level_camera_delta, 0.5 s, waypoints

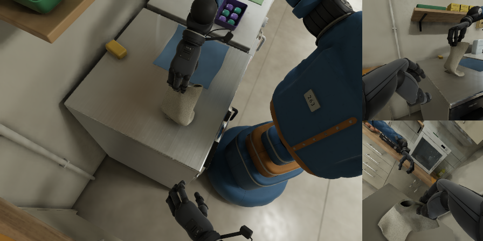R 57 581 362, -8 98 -18, -40 -20 -89, 0, tips 17 34 124, 24 52 125, 6 50 125, -13 48 121. L 87 675 60, 3 74 67, 84 34 -42, 42, tips 17 -18 124, 26 -76 124, 6 -76 124, -15 -76 121. Camera 1618, 9 92 39, 100 -9 0

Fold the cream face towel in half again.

R503469506507500497499t505537482i498477489m500489494r500500500 L500500500500500500501t500500500i500500500m500500500r500500500
